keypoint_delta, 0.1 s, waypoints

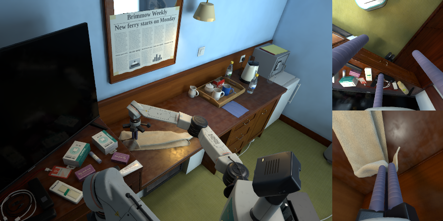R -109 1068 1026, 0 100 0, 74 0 -67, 9. L -100 724 287, 0 100 0, -7 0 -100, 116. Camera 1205, 6 62 78, 100 -9 0

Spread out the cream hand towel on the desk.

R535549463500501490500500505 L500500500500500500500500500
